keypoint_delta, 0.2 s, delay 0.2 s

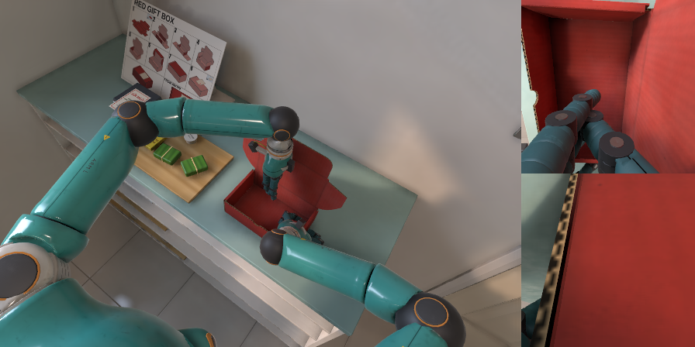R 179 792 364, 44 72 53, -78 2 62, 23, tips 0 -21 129, 12 19 130, -12 19 130. L 86 701 442, 4 100 -2, 59 -1 81, 0, tips 0 -24 142, 12 -16 156, -12 -23 157. Base. Camera 1645, 5 82 56, 100 -7 0

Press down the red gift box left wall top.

R500501500496500503503500497t500501500i500500500m500501500 L425508549499501500499500500t500486490i500507498m500509499 B500500500
